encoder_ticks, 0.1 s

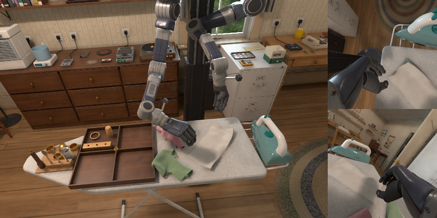R joints 37 26 -28 56 79 -72 -85, 537 -171 975, 15 46 -87, 52 71 47, 23, tips 15 28 125, 21 65 125, 4 66 126, -13 66 122, -28 68 109. L joints -104 62 117 100 118 64 -54, 345 21 971, 50 -36 -79, 47 -65 60, 22, tips 15 -28 124, 21 -66 125, 4 -65 126, -12 -66 122, -27 -68 110. Torso joints 795. Base. Camera 1123 -302 1649, -77 3 -64, 8 100 -5
2470,2340,1733,2689,2950,1226,1077,23,15,28,125,21,65,125,4,66,126,-13,66,122,-28,68,109,870,2758,3378,3185,3392,2775,1436,22,15,-28,124,21,-66,125,4,-65,126,-12,-66,122,-27,-68,110,795,0,0,2048

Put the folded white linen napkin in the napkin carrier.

2469,2340,1734,2686,2952,1226,1074,23,15,28,124,21,66,126,4,66,125,-12,65,122,-27,68,109,873,2754,3372,3179,3391,2779,1440,22,15,-28,124,21,-66,125,4,-65,126,-12,-66,122,-28,-67,109,795,0,0,2048
